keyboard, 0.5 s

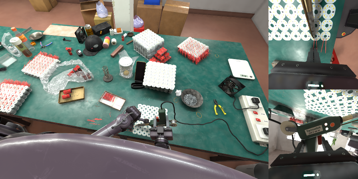R 156 678 229, 15 22 96, -95 31 7, 54. L -37 799 232, -15 99 5, -29 0 -96, 1. Base. Head 12 58. Camera 1567, 0 85 53, 100 0 0

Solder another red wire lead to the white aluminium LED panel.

R> a1 f6 x10 L> x1
